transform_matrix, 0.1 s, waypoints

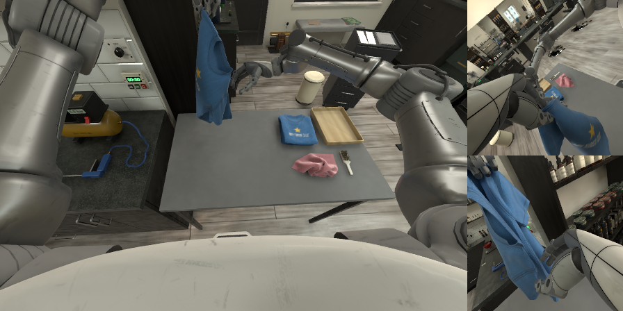R 685 -48 307, -49 70 -52, 81 58 1, 37, tips 14 24 134, 25 77 135, 7 77 135, -12 77 131. L 701 47 523, 0 0 -100, 26 97 0, 0, tips 17 -44 135, 24 -56 136, 8 -55 136, -11 -52 132. Base. Camera 128 -5 681, 54 -3 -84, -5 -100 0
right matrix: -0.311 0.812 -0.494 0.685 0.417 0.584 0.696 -0.048 0.854 0.010 -0.520 0.307; gripper: 0.037; thumb: 0.014 0.024 0.134; index: 0.025 0.077 0.135; middle: 0.007 0.077 0.135; ring: -0.012 0.077 0.131
left matrix: -0.967 0.256 -0.001 0.701 0.256 0.967 0.003 0.047 0.002 0.003 -1.000 0.523; gripper: 0.000; thumb: 0.017 -0.044 0.135; index: 0.024 -0.056 0.136; middle: 0.008 -0.055 0.136; ring: -0.011 -0.052 0.132
base: 0.000 0.000 0.000

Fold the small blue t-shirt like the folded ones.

right matrix: -0.230 0.882 -0.412 0.678 0.408 0.472 0.781 -0.058 0.883 0.011 -0.469 0.294; thumb: 0.015 0.024 0.134
left matrix: -0.969 0.245 -0.002 0.701 0.245 0.969 -0.003 0.048 0.001 -0.004 -1.000 0.523; thumb: 0.020 -0.069 0.125; index: 0.022 -0.040 0.130; middle: 0.006 -0.046 0.132
base: 0.000 0.001 -0.001
